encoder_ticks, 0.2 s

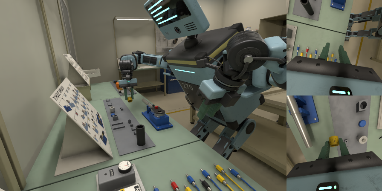R joints 140 60 -108 126 -81 75 -30, 426 -237 89, 2 14 -99, 100 5 3, 30. L joints 114 97 -64 135 124 -83 -49, 315 319 174, 1 -47 -89, -100 0 0, 30. Torso joints 329. Base. Camera 631 651 368, -31 -91 -28, -94 34 -6
3646,2735,821,3479,1126,2905,1709,30,3340,3153,1318,3588,3460,1105,1487,30,329,0,0,2048

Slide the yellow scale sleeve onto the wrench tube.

3624,2832,840,3480,1176,2862,1614,0,3339,3153,1318,3588,3459,1106,1487,30,329,0,0,2048
